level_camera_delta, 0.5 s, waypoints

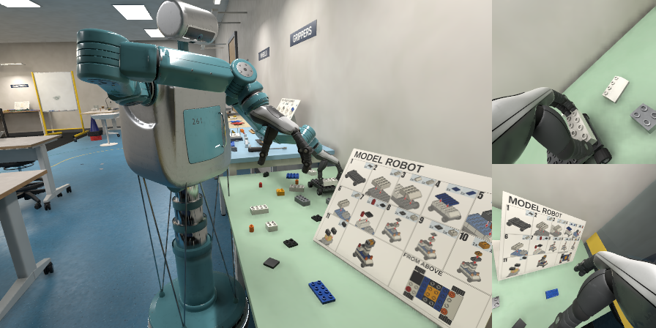R 79 178 636, 0 100 0, 84 0 -55, 96, tips 15 -12 123, 21 106 124, 4 106 125. L 333 395 1121, 1 100 0, -98 1 -19, 57, tips 16 -11 125, 23 -83 125, 6 -83 125. Base. Camera 458, -1 27 96, 100 4 0

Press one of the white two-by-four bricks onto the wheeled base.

L497512498500502500485t502457487i498523496m499523494
